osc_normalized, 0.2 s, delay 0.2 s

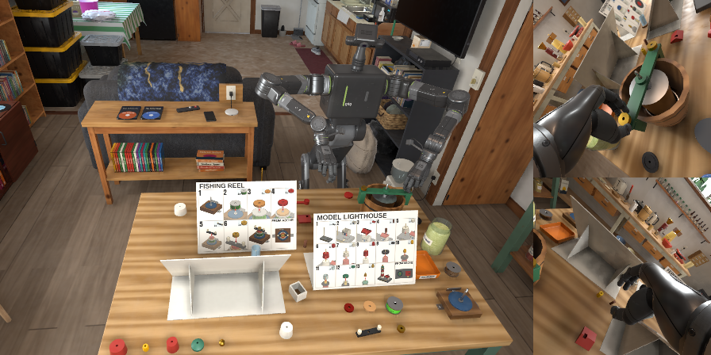R 521 -255 283, 14 1 -99, 98 10 14, 41, tips 15 19 124, 24 75 125, 6 75 125, -10 40 66, -21 40 59. L 530 139 209, 2 0 -100, -64 77 -2, 19, tips 15 -29 124, 24 -62 125, 6 -63 125, -10 -42 56, -22 -42 51. Base. Camera 1709 -743 1161, -80 15 -58, 14 99 6

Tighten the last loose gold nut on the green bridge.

[0.000, 0.000, 0.000, 0.000, 0.000, 0.000, 0.14, 0.000, 0.000, 0.000, 0.000, 0.000, 0.000, 0.000, 0.000, 0.000, 0.000, 0.000, 0.000, 0.000, 0.000, 0.000, -0.001, -0.003, 0.000, 0.005, 0.000, -0.508, 0.91, 0.000, 0.000, 0.000, 0.000, 0.000, 0.000, 0.000, 0.000, 0.000, 0.000, 0.000, 0.000, 0.000, 0.000, 0.000, 0.000, 0.000, 0.000]
